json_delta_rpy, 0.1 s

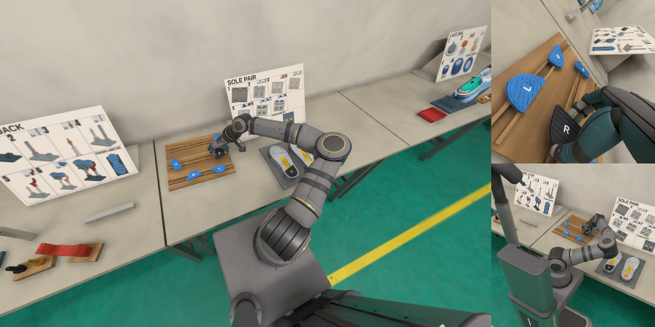R 505 53 47, 21 -3 -98, 26 97 2, 43, tips 13 11 104, 18 66 105, 3 67 105. Base. Head -23 54. Camera 7 130 642, 54 -23 -81, -39 -92 0

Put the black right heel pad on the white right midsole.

{"arm": {"position": {"x": -5.5, "y": -13.6, "z": 4.3}, "rotation": {"roll": 0.5, "pitch": 0.7, "yaw": -3.5}, "grip": 0.35}}
